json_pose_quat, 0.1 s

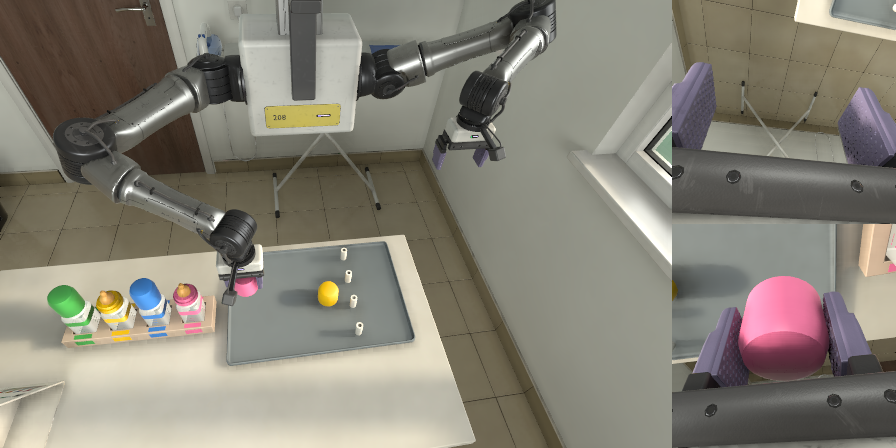R 511 -177 175, 0 0 -100, 0 -100 0, 55. L 356 347 370, 0 0 -100, 0 -100 0, 94. Base. Camera 1008 -81 940, -64 14 -76, 15 99 5
{"right": {"position": [0.511, -0.177, 0.175], "rotation": [0.001, -1.000, 0.001, -0.002], "gripper": 0.055}, "left": {"position": [0.356, 0.347, 0.370], "rotation": [0.000, 1.000, 0.001, 0.001], "gripper": 0.094}, "base": [0.000, 0.000, 0.000]}

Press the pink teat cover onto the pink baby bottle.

{"right": {"position": [0.501, -0.241, 0.200], "rotation": [0.000, -1.000, 0.002, 0.001], "gripper": 0.045}, "left": {"position": [0.355, 0.346, 0.370], "rotation": [0.000, 1.000, 0.001, 0.000]}}
